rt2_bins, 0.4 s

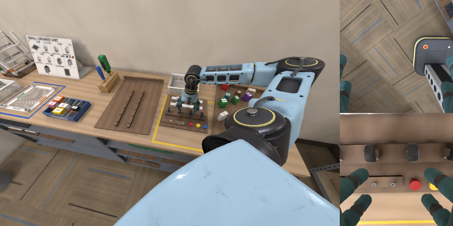R 352 -400 892, -1 0 -100, -80 -60 0, 64, tips 18 -40 131, 19 40 131, -19 40 131, -19 -40 131. L 377 426 1142, 0 0 -100, 0 -100 0, 112, tips 19 66 131, 19 -66 131, -19 -66 131, -19 66 131. Base. Head -41 53. Camera 108 -49 1399, 45 -40 -80, -66 -75 0

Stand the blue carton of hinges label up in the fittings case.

0 128 128 128 128 128 128 110 128 128 128 128 128 128 128 128 128 128 128 128 128 128 128 128 128 128 0 128 128 128 128 128 128 128 128 128 128 128 128 52 67 128 128 128
